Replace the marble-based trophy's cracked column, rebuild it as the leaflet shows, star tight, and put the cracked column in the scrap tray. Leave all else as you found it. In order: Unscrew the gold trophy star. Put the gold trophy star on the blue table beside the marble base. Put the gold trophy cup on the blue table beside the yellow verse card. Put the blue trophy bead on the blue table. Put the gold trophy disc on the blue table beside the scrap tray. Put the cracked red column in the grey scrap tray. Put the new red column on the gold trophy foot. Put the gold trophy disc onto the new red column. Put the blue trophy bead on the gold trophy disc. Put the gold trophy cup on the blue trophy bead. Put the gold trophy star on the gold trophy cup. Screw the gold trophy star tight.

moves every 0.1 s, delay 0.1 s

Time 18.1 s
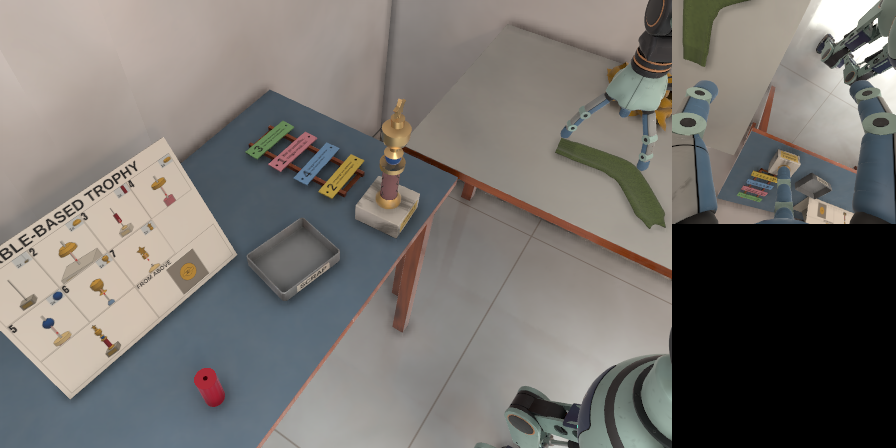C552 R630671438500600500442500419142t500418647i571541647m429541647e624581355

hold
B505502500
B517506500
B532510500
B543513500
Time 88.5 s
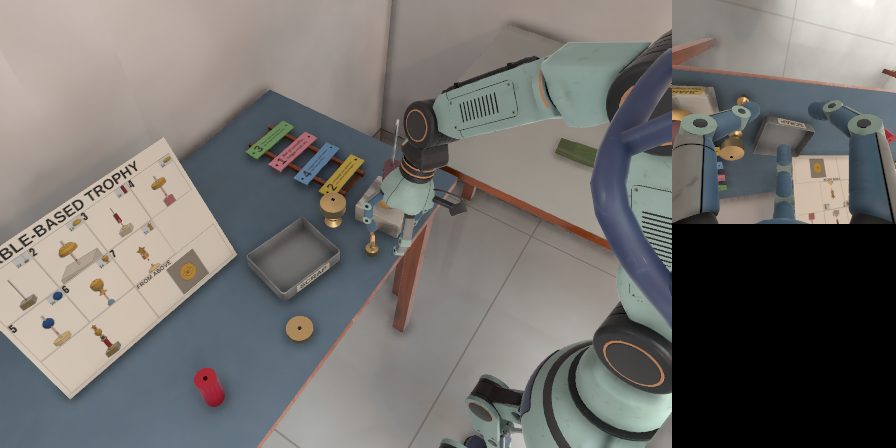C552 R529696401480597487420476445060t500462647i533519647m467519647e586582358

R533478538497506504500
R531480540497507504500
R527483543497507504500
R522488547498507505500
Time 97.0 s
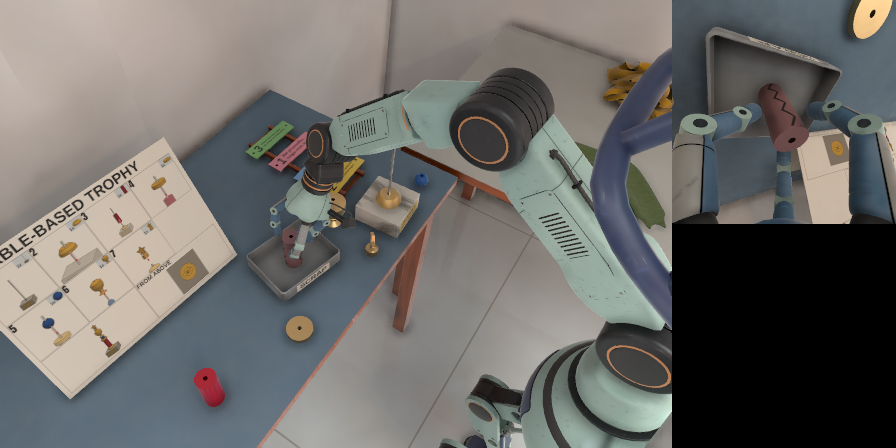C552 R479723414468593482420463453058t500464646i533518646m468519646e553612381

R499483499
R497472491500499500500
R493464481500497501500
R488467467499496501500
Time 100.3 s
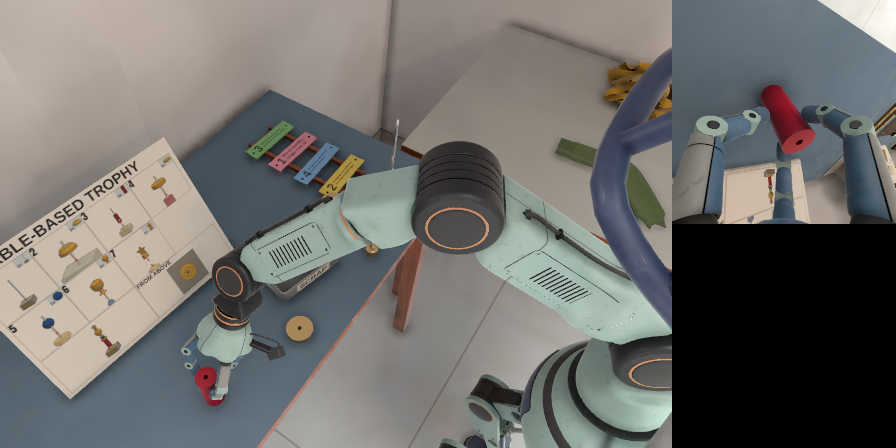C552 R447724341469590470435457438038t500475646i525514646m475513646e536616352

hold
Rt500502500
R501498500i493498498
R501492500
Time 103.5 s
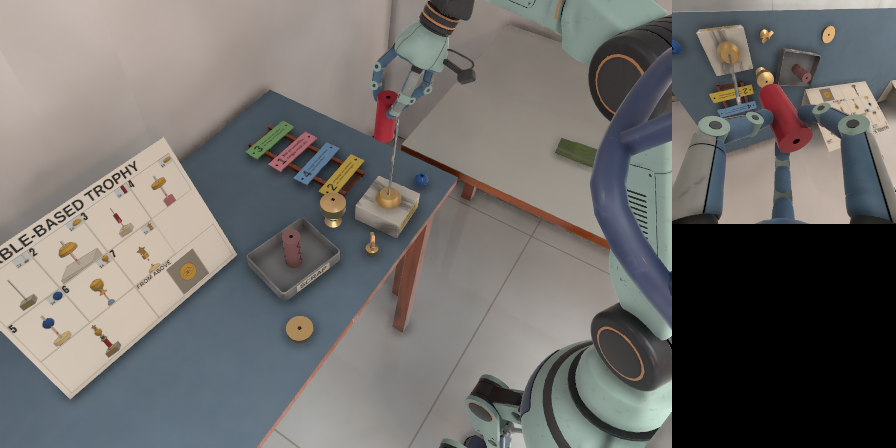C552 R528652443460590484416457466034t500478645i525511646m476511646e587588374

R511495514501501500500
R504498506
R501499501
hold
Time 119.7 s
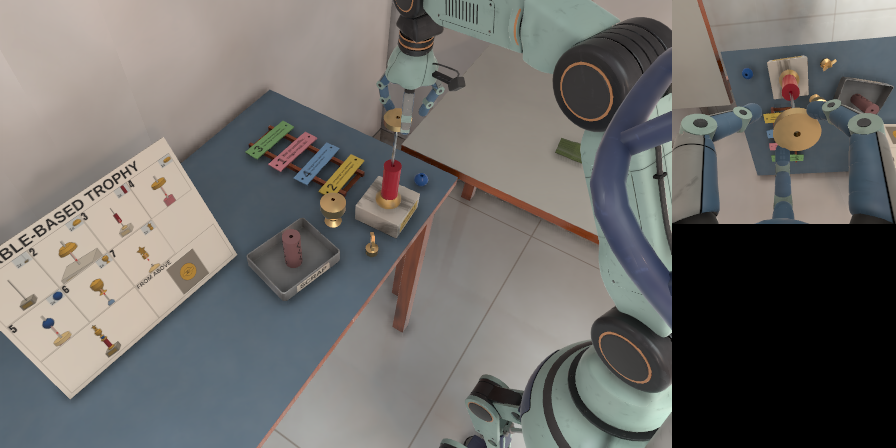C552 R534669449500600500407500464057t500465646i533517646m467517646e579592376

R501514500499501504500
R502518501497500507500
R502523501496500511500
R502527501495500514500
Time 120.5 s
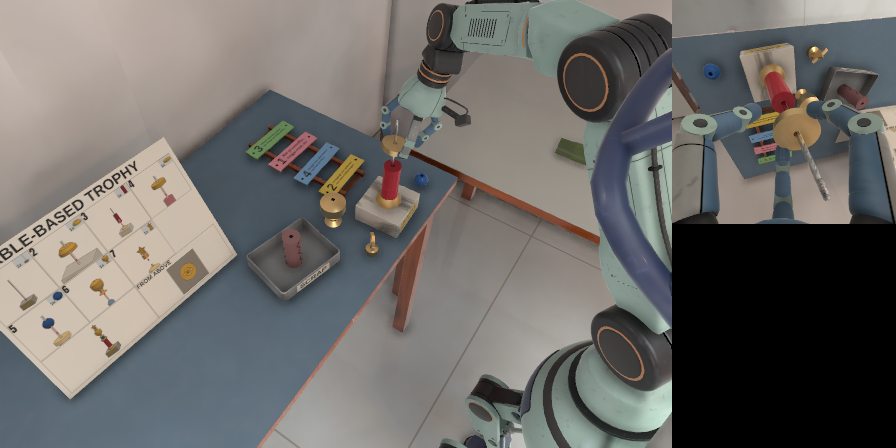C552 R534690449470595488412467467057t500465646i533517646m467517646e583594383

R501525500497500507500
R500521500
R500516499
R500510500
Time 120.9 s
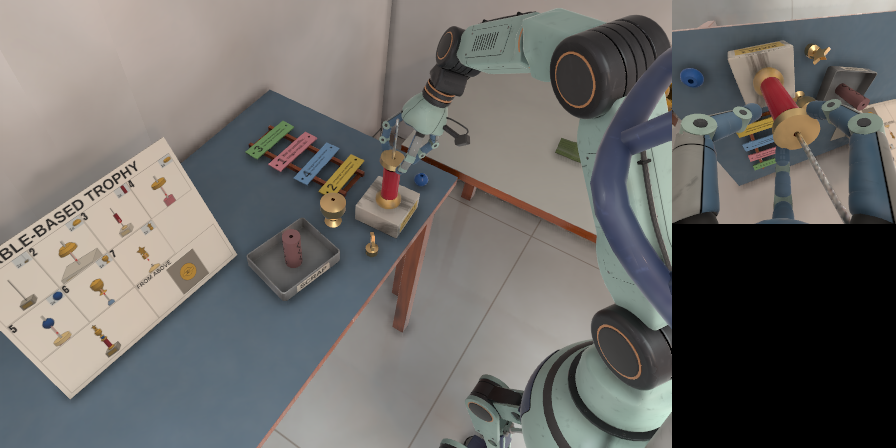C552 R534700449464592486414461468057t500465646i533516646m467517646e582597388

R500505500t500498501i498501500m502501500
R500502500t500493500i503504500m497504500
R500501500t500490501i507506501m493506501
Ri507506500m493506500
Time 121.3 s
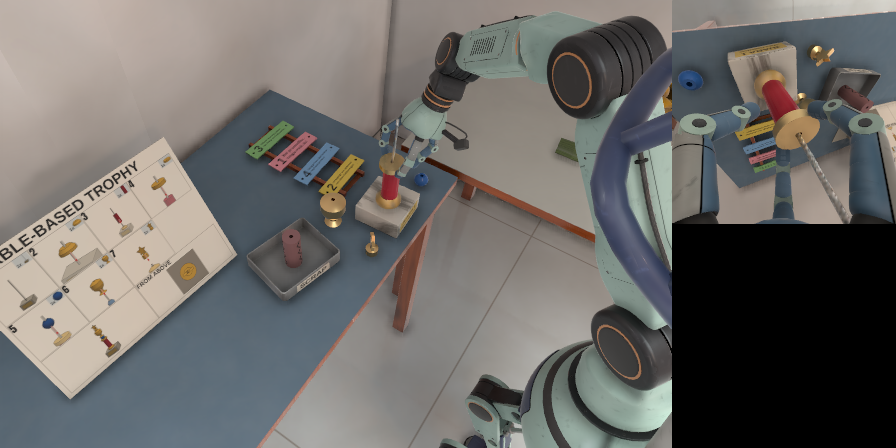C552 R535701449464592486414461467065t500459646i535519646m465520647e582598388

hold
Rt500498500i502502500m498501500
R501499500
R503492501
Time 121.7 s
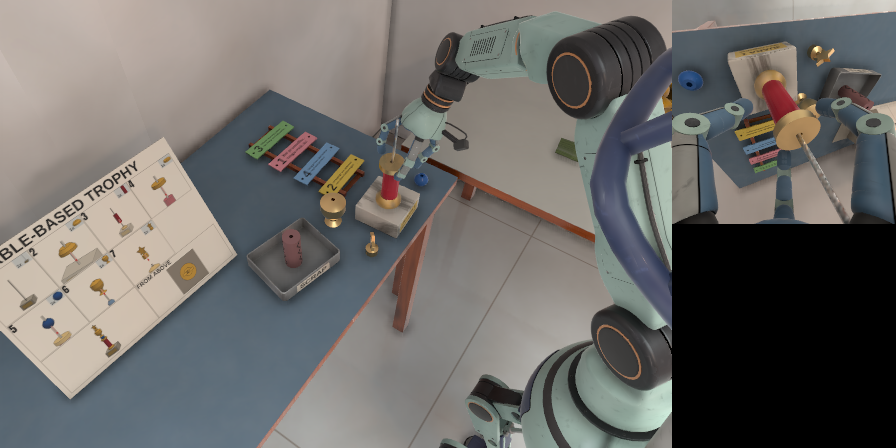C552 R535701449464592486414461467076t500454647i540523646m460523647e582598388

R507484504
R515474511501498498500
R523469519502496496500t500506500i495497500m505497500
R528483529503495493500t500502500i498499500m502499500
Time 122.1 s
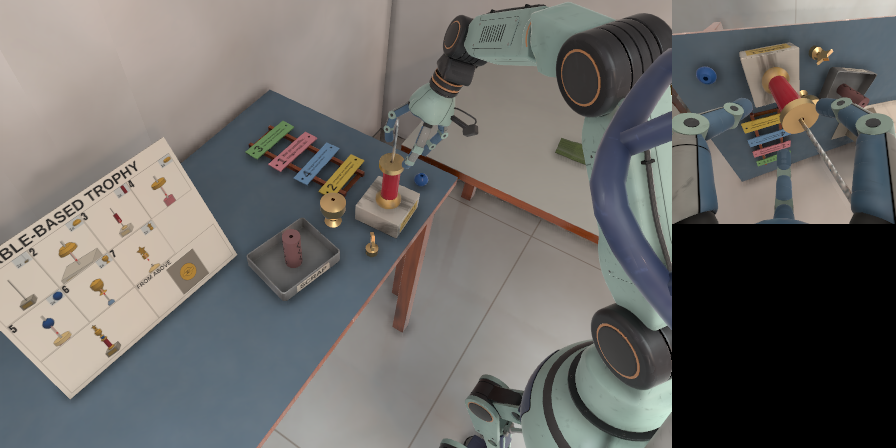C552 R541691454467593487414464464075t500455647i539523647m461523647e585596387

R529503536504494491500t500505499i494496499m507496499
R525523534504493490500t500505500i496497500m505497500
R520537528505493490500i496497500
R514547521506493490500t500504500i496498500m504498500
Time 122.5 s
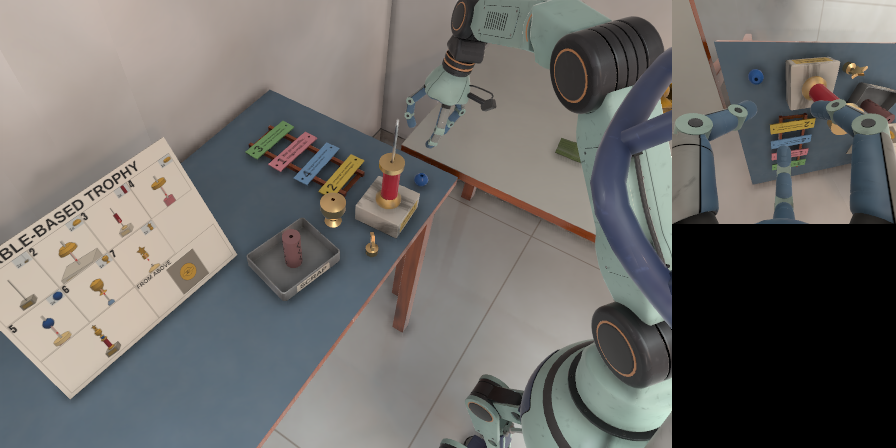C552 R553698468482598490414479454062t500461647i534519646m467519647e585604397

R508552514506493490500t500501500i499499500m502499500
R503554509506493490500t500505499i494497499m506497499
R500552505506493491500t500502500i498499500m501499500
R499539501506495494500t500503499i496498499m504498499
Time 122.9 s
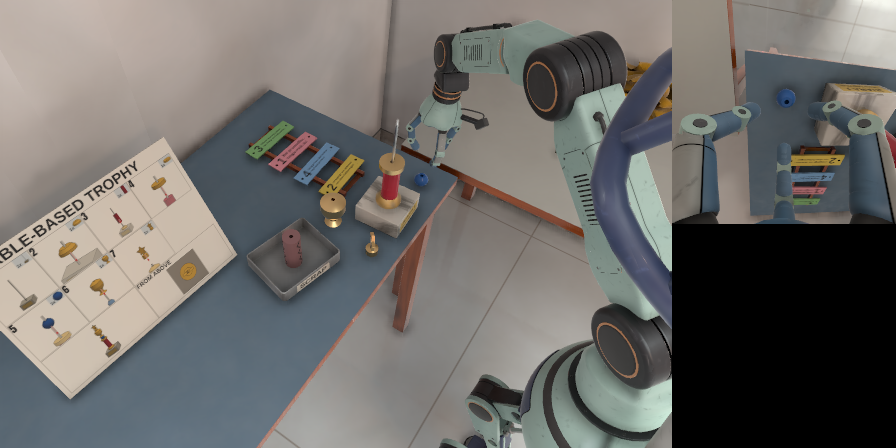C552 R556721473496600496417495444053t500465646i530517646m471517646e580614404

R499525499504497496500t500500501i500500501m499501501
R500512499m499501500
hold
hold
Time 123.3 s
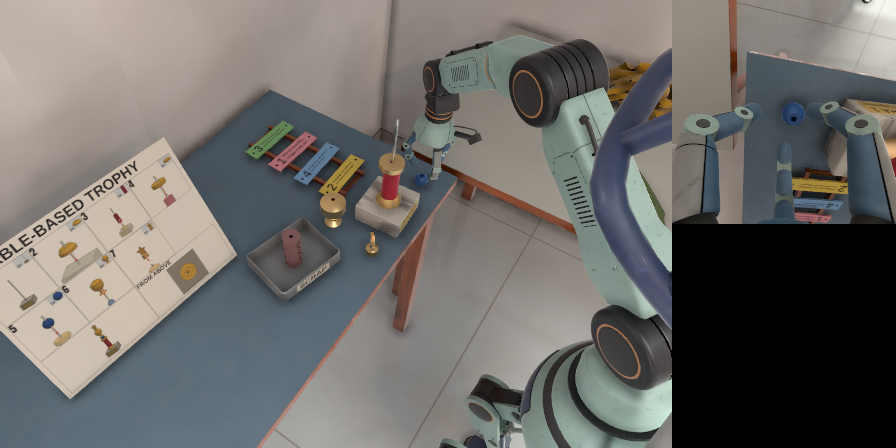C552 R556728473500600500419500442054t500465647i530517647m470518646e578617405

hold
R500505499t500503499i497498499m502498500
R500511499t500507498i492496498m507496498
R500517500t500503499i498499499m502499500
R499520500t500504499i495497499m505497499
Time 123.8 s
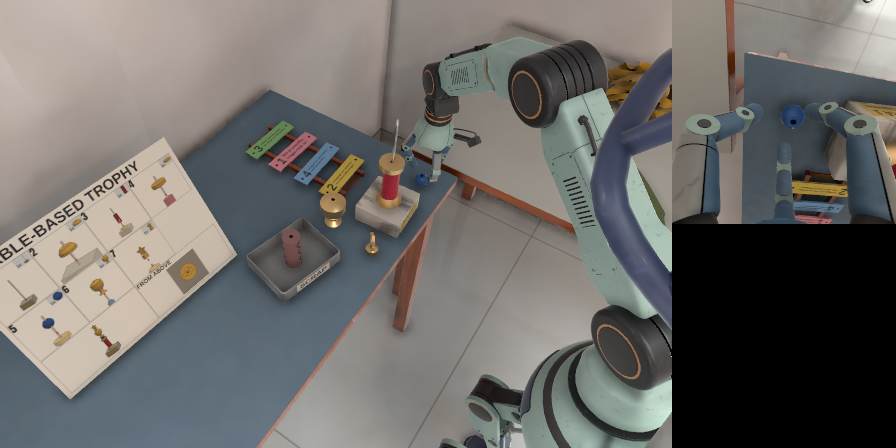C552 R556731473500600500419500442045t500469646i526515646m473515646e578619406

R499516500t500508501i498499501m506496501
R500511500i496498501m507496501
R500506499t500501500i497498500m503499500
R500503499t500500499i494496498m505498498
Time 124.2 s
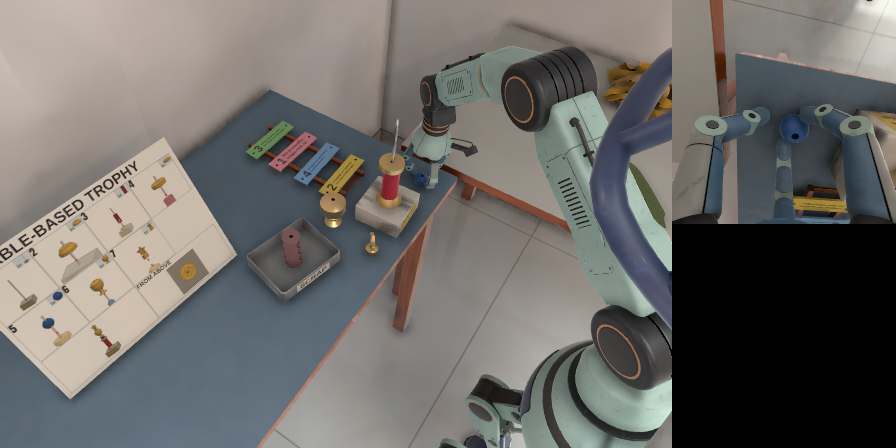C552 R555737473500600500419500442035t500477647i524514647m477512647e577621408

hold
Rt500505499i491496498m508496498
Rt500505499
hold
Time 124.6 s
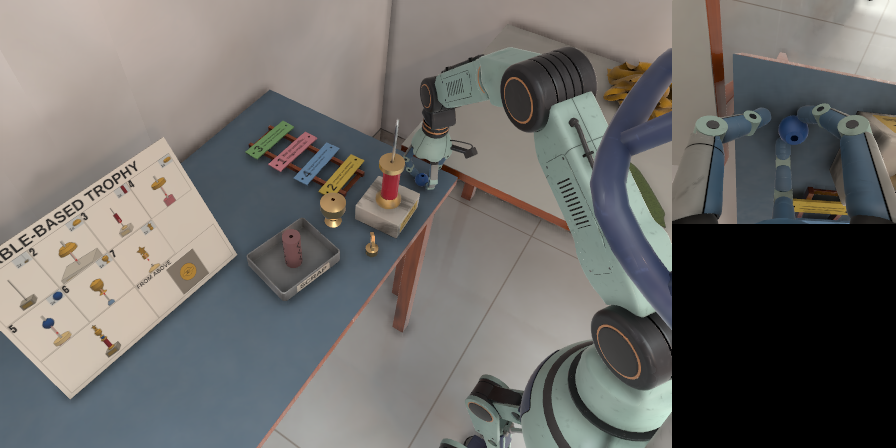C552 R555738473500600500419500442033t500477645i523511646m478511646e577622408

hold
Ri492498497
R500497500
R500491500
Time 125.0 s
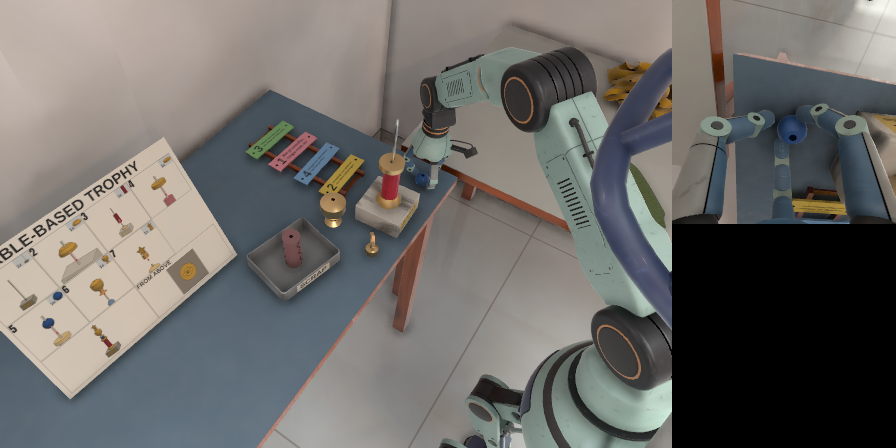C552 R555737473500600500419500442030t500480645i522510646m477510646e577621408

R499481499m508499497
R498469497500502500500
R499460498500503500500
R501453501500504500500
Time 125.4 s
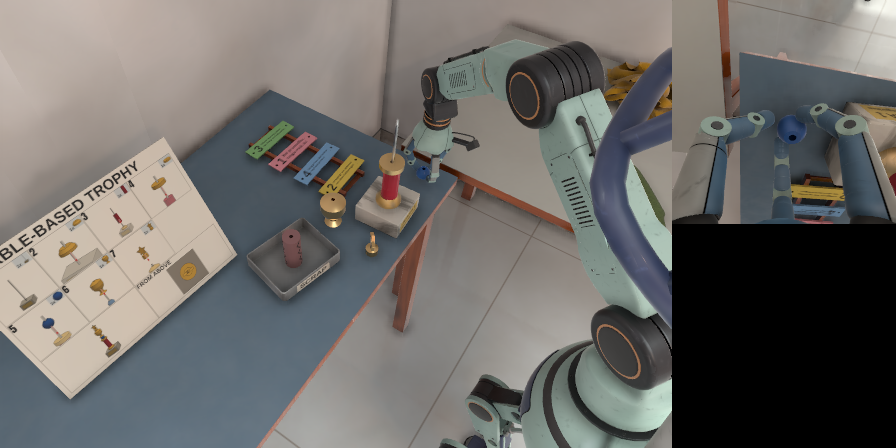C552 R555727472500600500418500443030t500480645i522510646m477509646e578614403

R503450505500504500500
R505449508500504499500
R506449508499504499500
R504449507499504500500
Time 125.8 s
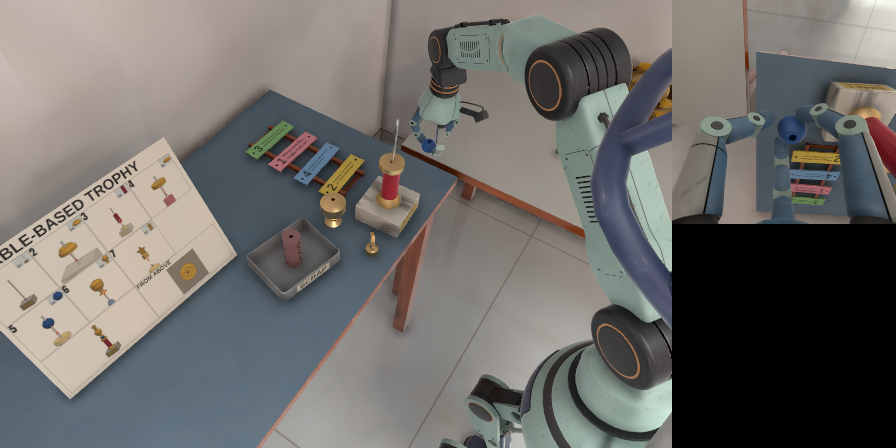C552 R556705475500600501414501448030t500480645i522510646m477509646e582607398

R499450502500505500500
R492452493500504500500
R485455485500504500500
R478461477499504500500
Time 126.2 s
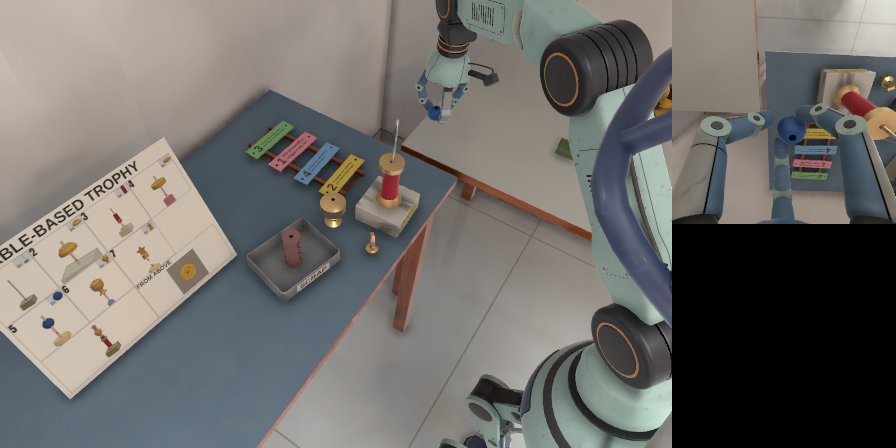C552 R555683473500600501411500454030t500480645i522510646m477509646e583600392

R474467471499504500500
R471472468500504500500
R470476467500504500500
R470480466499504500500
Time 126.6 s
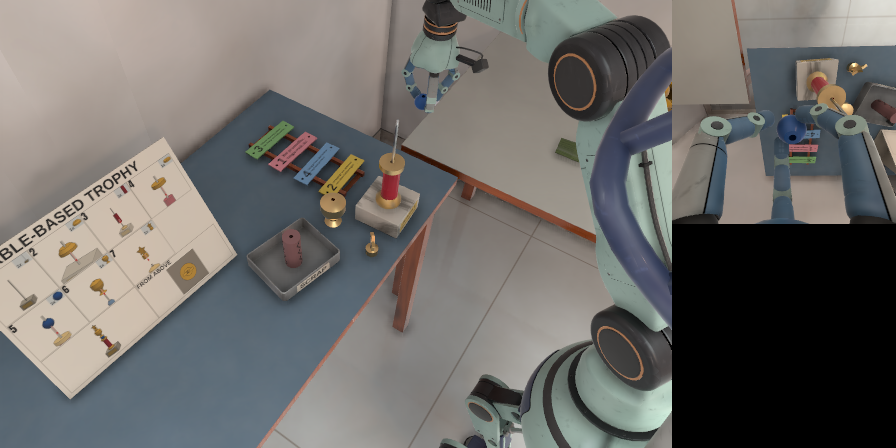C552 R543668461500600501408500460030t500480645i522510646m477509646e581594381

R474486471499504500500
R482493479
R489497487499501500500
hold
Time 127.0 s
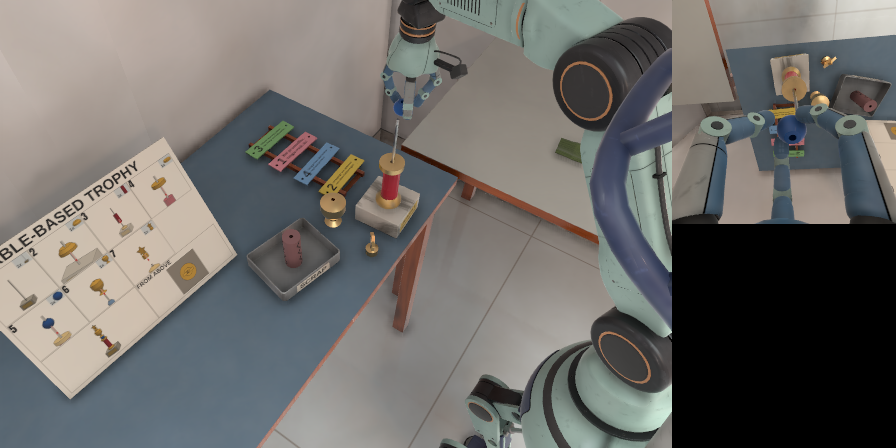C552 R533663449500600501407501464030t500480645i522510646m477509646e579591376

hold
hold
hold
hold
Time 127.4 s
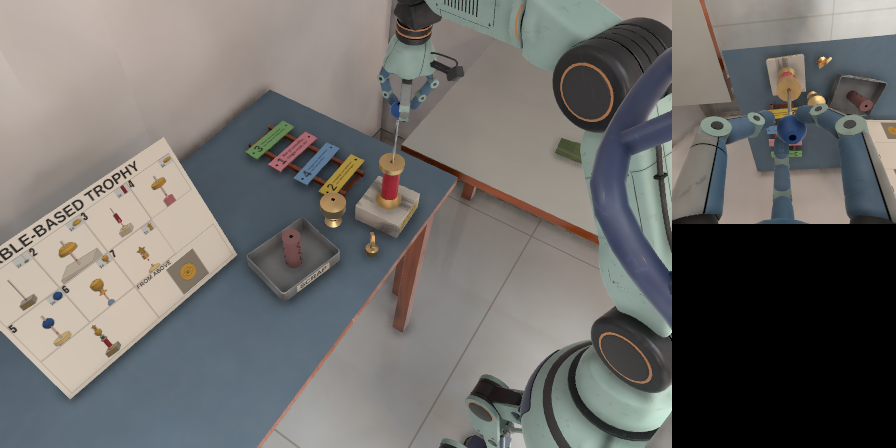C552 R533663449500600500407500464030t500480645i522510646m477509646e579591376

R500502500
R500504500
R500505499
R500505499
R501505500
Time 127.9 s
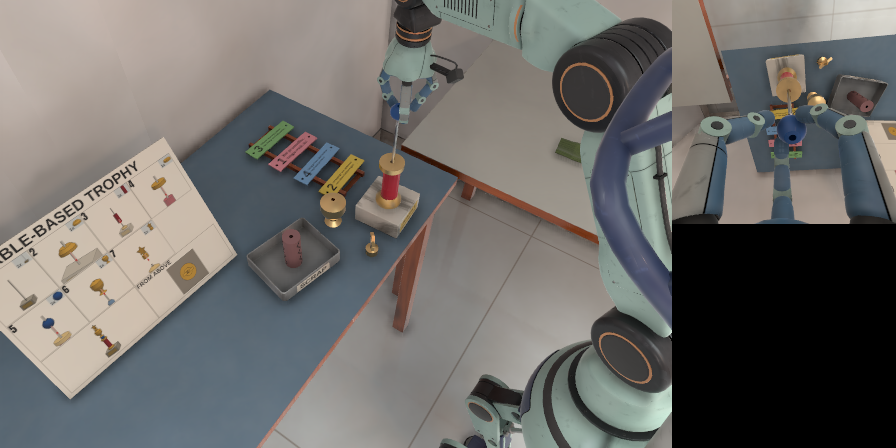C552 R533665448500600500407500464030t500480645i522510646m477509646e579591376

R500506500
R500506500
hold
hold
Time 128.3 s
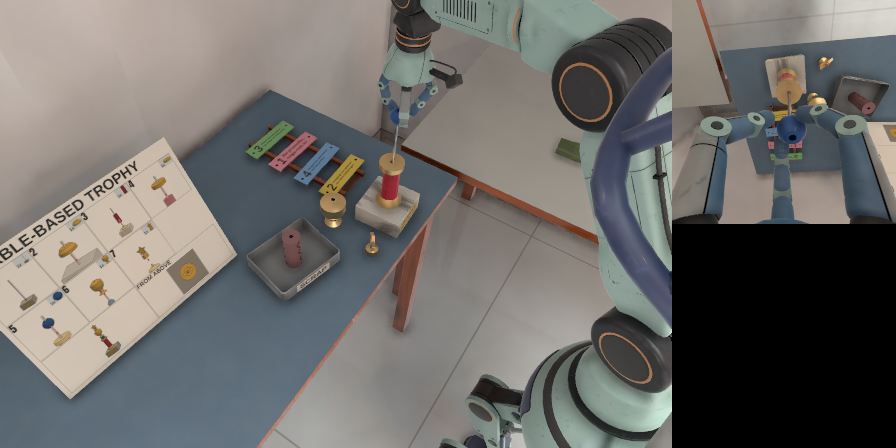C552 R533667448500600500407500464030t500480645i522510646m477509646e579591376

R500500500
R500504500
R500508500500500501500
R500511501499500503500
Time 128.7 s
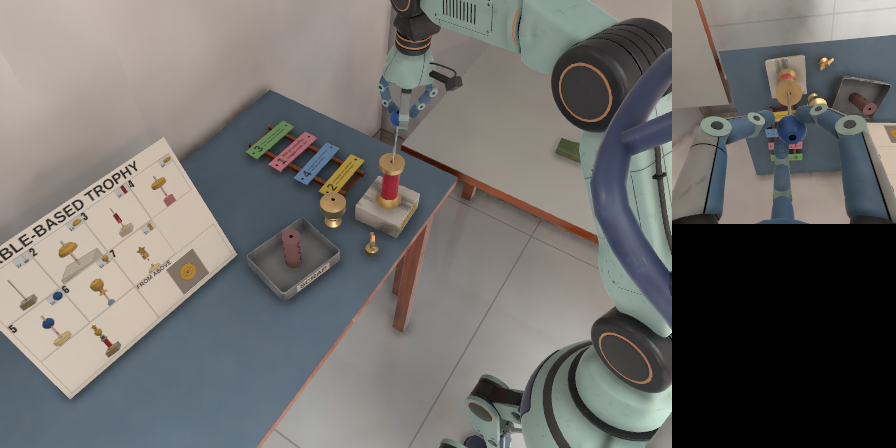C552 R533669448500600500407500464030t500480645i522510646m477509646e579592376

R501514501498500505500
R502518501497500508500
R502521500496500512500
R502523500495500513500
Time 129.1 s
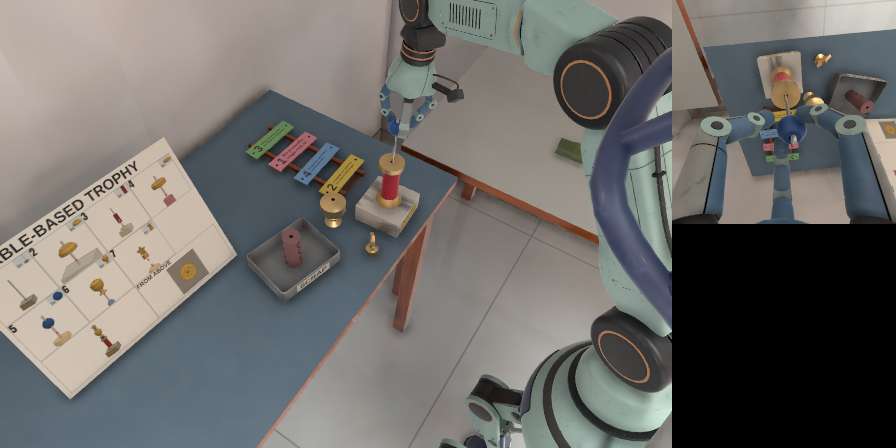C552 R533677448488599495407487465030t500480645i522510646m477509646e581592378

R503523501495500513500
R502524501495500513500
R502524500496500513500
R502524500496501513500
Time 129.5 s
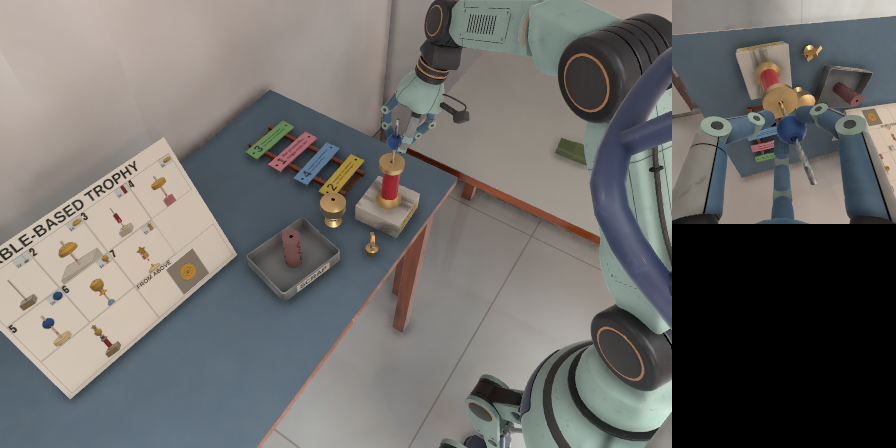C552 R533687448469594488412467466030t500480645i522510646m477510646e583593382

R502522501496501511500
R501516500498500506500
R500511500
R500506499t500497501i495500499m505501499
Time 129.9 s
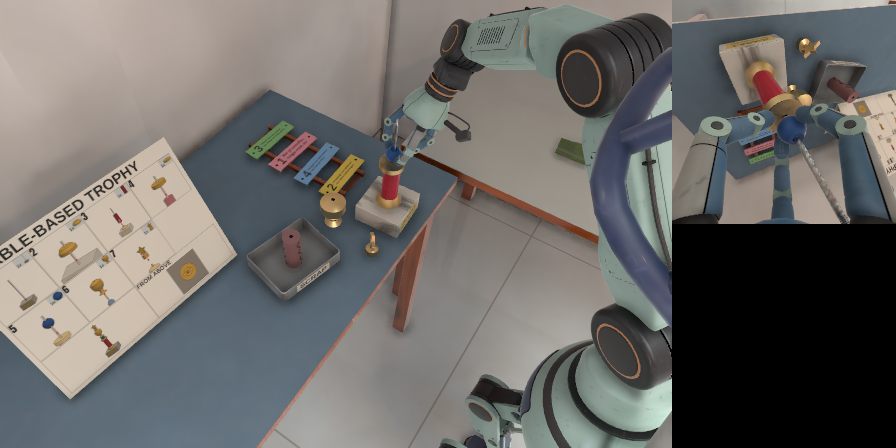C552 R533694449459590485416456468030t500480645i522510646m477510646e584596386

Rt500492502i501504500m499504500
R500501500t500488502i505506500m496506500
Rt500488502i506506500m496506500
Rm496505500
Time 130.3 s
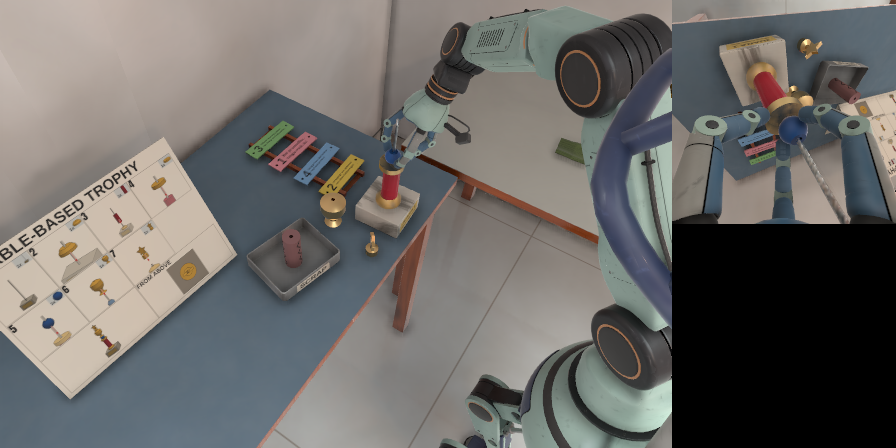C552 R533695449459590485416457468044t500470646i526515646m474515646e584596386

Rt500498500m498502500
R500499500m499500500
R503493501i500500501
R507484502
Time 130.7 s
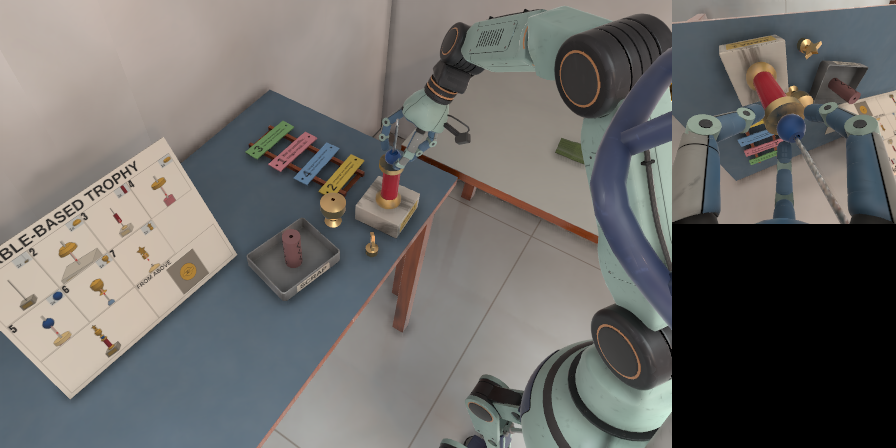C552 R533695449459590485416457468049t500468646i528516646m472517646e584596386

R512471504500503499500
R515459504500506498500t500493500i505503500m494503500
R509452498501510495500t500484500i513508499m486508500
R498450492502515493500
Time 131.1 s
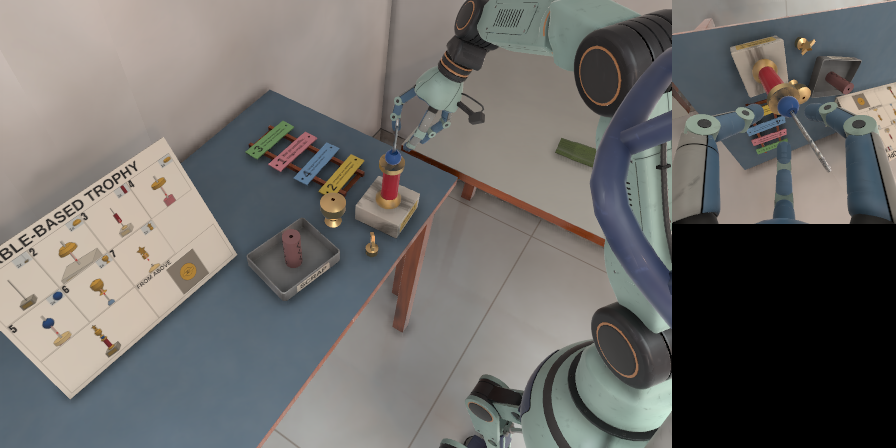C552 R539678450461592489412460476060t500461647i532519647m467519647e588590379

R484456483501516493500i509505500
R472465477500516493500i504502500
R462480475500516493500
R456494476500516493500
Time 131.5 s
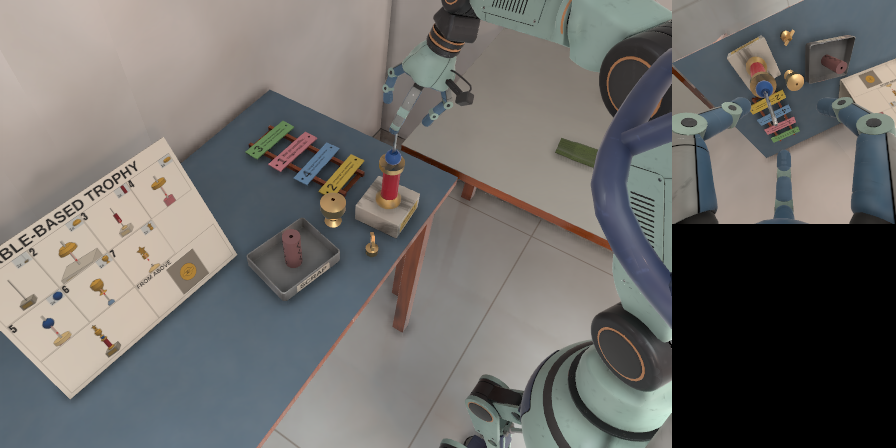C552 R528662441470596500404470499080t500452646i541524647m458524646e587584366

R455509480500516493500
R457523485499516494500
R461534491498517494500
R467541498498517494500
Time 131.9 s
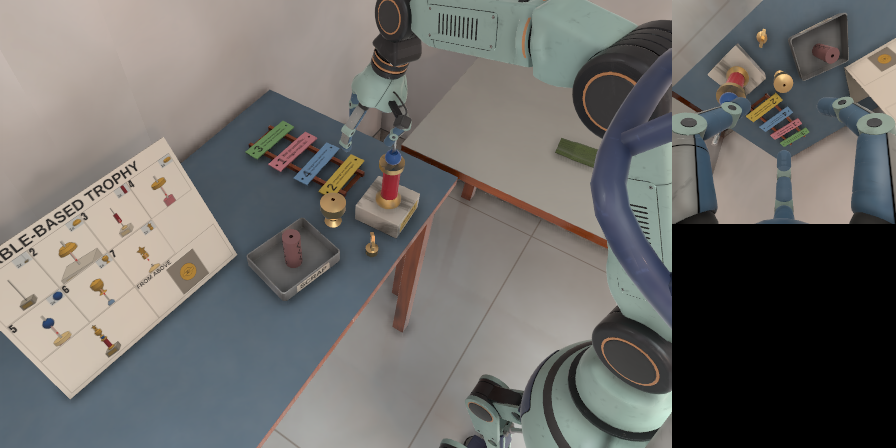C552 R509671434482598504405481523080t500452646i541524647m458524646e577589368

R474545504498516494500
R480549508498516494500
R486551511497516494500
R490551513497516494500
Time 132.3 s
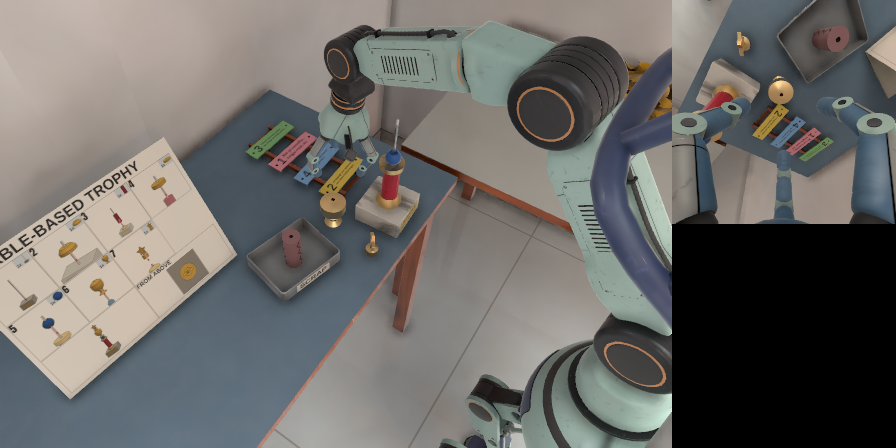C552 R500692437493600504412492546080t500452646i541524647m458524646e564601378

R494550513497516495500
R498546511497514496500
R500536508498508498500
R500522504500503500500
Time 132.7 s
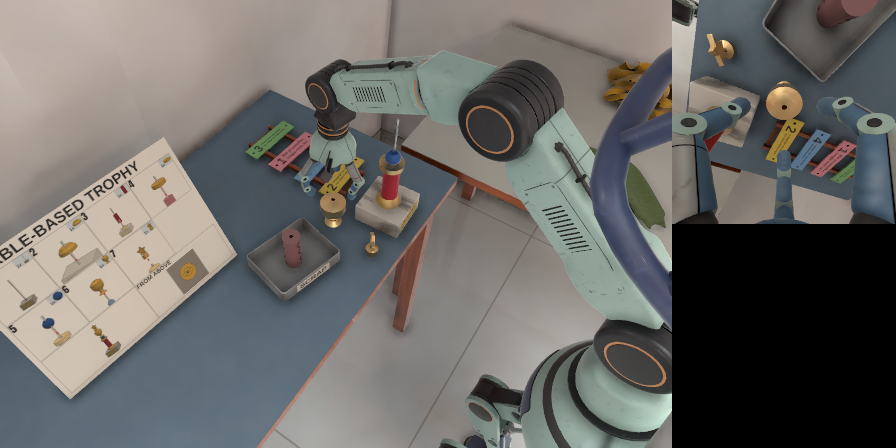C552 R499712442500600500422500563080t500452646i541524647m458524646e556614386

R500510501
R500503500500500500500
hold
hold
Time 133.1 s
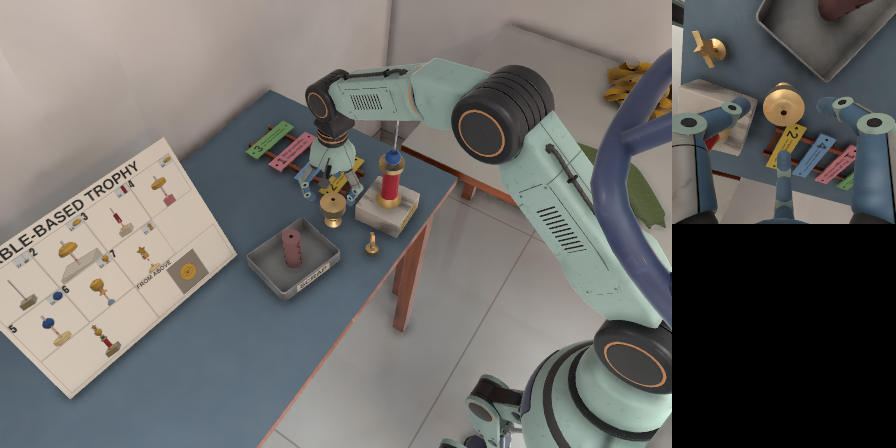C552 R499715442500600500423500563080t500452646i541524647m458524646e555615387

R501506499t500505500i496497500m504497500
R500513499
R499520500t500505500i496498500m504498500
R500524501t500510500i491495500m509495500
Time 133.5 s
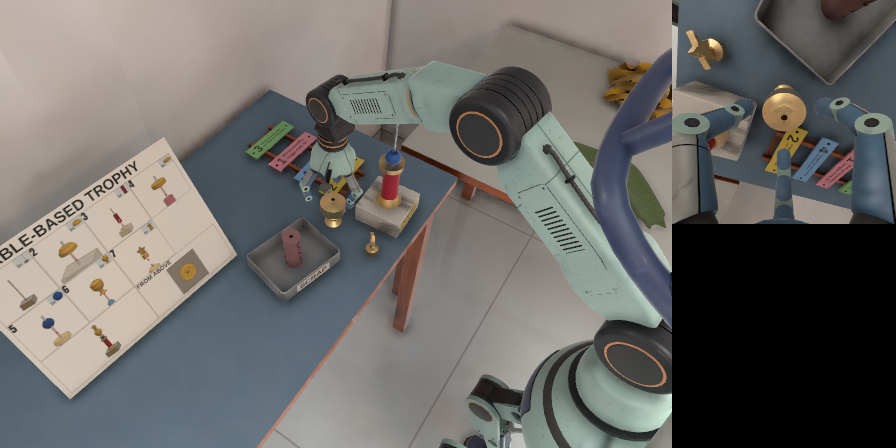C552 R499720442500600500423500563072t500456646i538522647m462522646e554617388

R500521500t500512500i489494500m510494500
R500513500m510494500
R500507500t500503499i495497499m505497499
R500503500t500506498i491495497m509495497
